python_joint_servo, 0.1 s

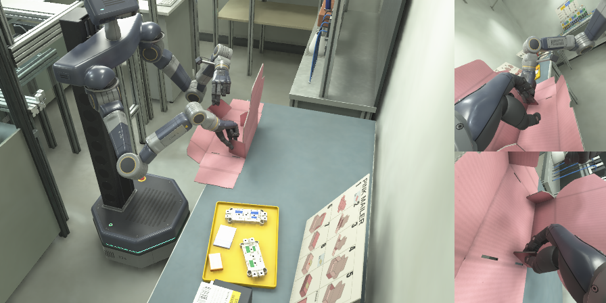R joints 40 60 -60 97 60 -73 -43, 560 -121 892, 45 -12 -88, 28 96 1, 0, tips 12 40 124, 23 51 125, 7 51 122, -10 43 56, -22 42 51. L joints 17 43 -19 105 76 -92 -28, 448 23 988, 10 -51 -86, -26 82 -51, 41, tips 15 -19 125, 24 -75 126, 6 -75 125, -10 -40 66, -21 -39 59. Torso joints 466. Base. Camera 930 -1376 1954, -23 73 -64, 95 30 0
right.servo_j([0.700, 1.042, -1.051, 1.687, 1.054, -1.282, -0.742])
right.gripper.move(0.000)
right.move_thumb(0.012, 0.040, 0.124)
right.move_index(0.023, 0.051, 0.125)
right.move_middle(0.007, 0.051, 0.122)
right.move_ring(-0.010, 0.043, 0.056)
right.move_little(-0.022, 0.042, 0.051)
left.servo_j([0.297, 0.744, -0.324, 1.825, 1.322, -1.608, -0.490])
left.gripper.move(0.041)
left.move_thumb(0.015, -0.019, 0.125)
left.move_index(0.024, -0.075, 0.126)
left.move_middle(0.006, -0.075, 0.125)
left.move_ring(-0.010, -0.040, 0.066)
left.move_little(-0.021, -0.039, 0.059)
torso.move(0.466)
base.move(0.000, 0.000, 0.000)

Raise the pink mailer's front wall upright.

right.servo_j([0.697, 1.024, -1.070, 1.651, 1.055, -1.277, -0.765])
right.move_thumb(0.022, 0.081, 0.099)
right.move_index(0.019, 0.031, 0.114)
right.move_middle(0.004, 0.034, 0.113)
right.move_ring(-0.011, 0.043, 0.056)
right.move_little(-0.021, 0.042, 0.051)
left.servo_j([0.345, 0.865, -0.318, 1.668, 1.411, -1.768, -0.545])
torso.move(0.464)
